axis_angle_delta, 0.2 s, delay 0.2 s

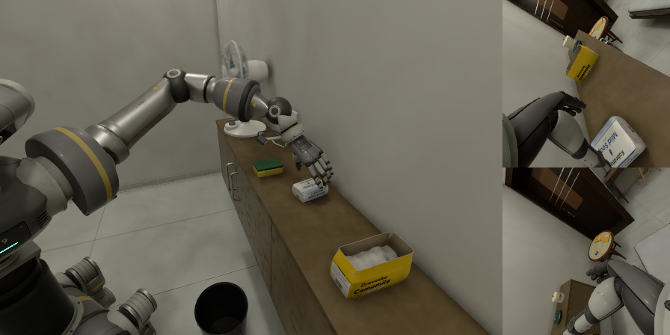R 491 -380 304, 67 74 -2, 66 -61 -43, 81, tips 13 -10 103, 18 89 104, 3 90 105, -11 90 102, -24 88 86. L 655 535 83, 20 28 -94, -81 58 0, 81, tips 13 11 103, 18 -89 104, 3 -89 105, -11 -90 102, -24 -88 85. Camera 790 -53 457, -41 76 -51, 89 46 -3

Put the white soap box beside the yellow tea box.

right position: 0.0 0.0 0.0; rotation: 0.17 0.69 -0.70 0.1
left position: -1.3 1.5 -0.6; rotation: 0.65 0.68 0.35 0.3; thumb: 0.0 0.0 0.0; index: 0.0 -0.1 0.0; middle: 0.0 0.0 0.0; ring: 0.0 0.0 0.0; little: 0.0 0.0 0.0
